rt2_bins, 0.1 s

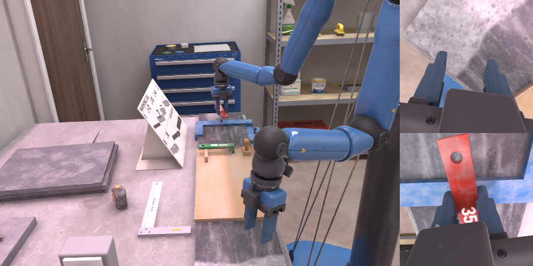R 400 -537 103, 1 0 -100, 100 5 1, 27. L 453 370 143, 11 4 -99, 47 -88 2, 48. Base. Camera 625 995 689, -7 -91 -41, -99 9 -5

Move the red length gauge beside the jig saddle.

0 127 111 126 129 129 120 255 128 128 128 128 128 128 125 128 128 128
